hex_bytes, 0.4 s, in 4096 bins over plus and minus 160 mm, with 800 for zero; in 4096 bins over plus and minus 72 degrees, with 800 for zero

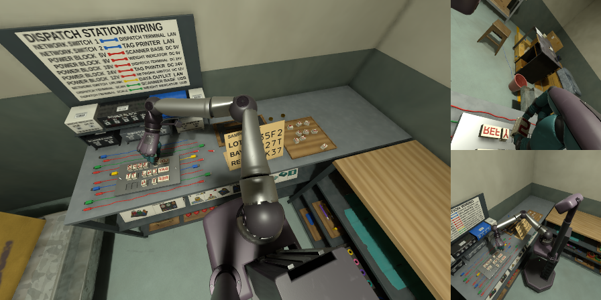R -314 590 348, -16 98 -9, -14 -11 -98, 13, tips 15 26 124, 15 63 125, 7 45 63, -10 43 56, -22 42 51. Base. Camera 773, 0 83 56, 100 0 0

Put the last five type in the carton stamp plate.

5DB8D1CAA7B782167BFFF800800800800800800800800800800800800800800800800800800
